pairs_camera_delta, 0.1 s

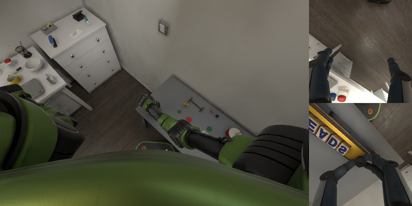R -4 65 1019, -2 38 93, -100 6 -5, 17, tips 0 -19 144, 12 15 146, -12 14 145. L -721 99 789, 0 39 92, -8 92 -39, 126, tips 0 75 145, 12 -74 147, -12 -74 147. Base. Camera 1029, 0 -39 -92

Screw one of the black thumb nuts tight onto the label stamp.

R: position x=+0 y=-2 z=-1 rotation rx=-0.6 ry=+5.2 rz=+10.8 grip=-1 thumb thumb_x=+0 thumb_y=-1 thumb_z=+0 index index_x=+0 index_y=+1 index_z=+0 middle middle_x=+0 middle_y=+1 middle_z=+0 | L: position x=+0 y=+0 z=+1 | base forward=+0 left=+0 turn_left=+0.0
